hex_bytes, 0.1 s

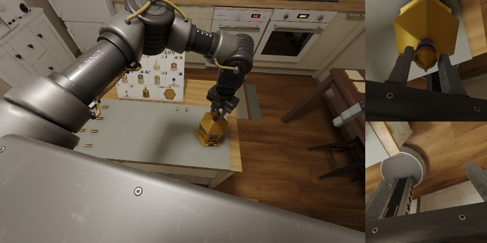R 455 322 177, 0 100 0, 97 0 -26, 110. L 150 532 360, 0 100 0, 74 0 -67, 37. Base. Head 15 59. Camera 756, 0 86 51, 100 0 0

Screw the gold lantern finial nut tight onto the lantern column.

8008008008008008000008028077FE80880656EA9F800800800800800
